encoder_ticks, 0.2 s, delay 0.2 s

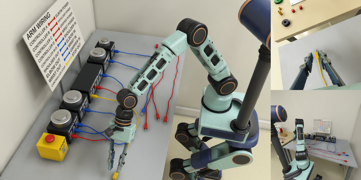R joints -28 29 20 97 17 33 -52, 413 483 69, 6 49 -87, 99 -12 0, 25. Torso joints 206. Base. Camera 188 1059 1055, 17 -71 -68, -97 -24 0
1725,2375,2270,3157,2242,2421,1459,25,206,0,0,2048

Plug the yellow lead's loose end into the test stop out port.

1730,2405,2279,3182,2245,2365,1440,25,206,0,0,2048
